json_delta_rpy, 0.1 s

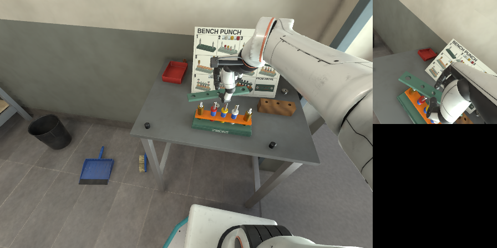R 525 144 163, -3 5 -100, 94 35 -1, 15, tips 23 40 155, 25 89 156, 9 64 89, -15 61 79, -31 60 72. Base. Camera 15 171 597, 62 12 -78, 19 -98 0

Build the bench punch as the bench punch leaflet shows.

{"arm": {"position": {"x": -2.2, "y": -6.2, "z": -0.1}, "rotation": {"roll": 0.0, "pitch": 0.2, "yaw": -3.1}, "grip": 0.00}}
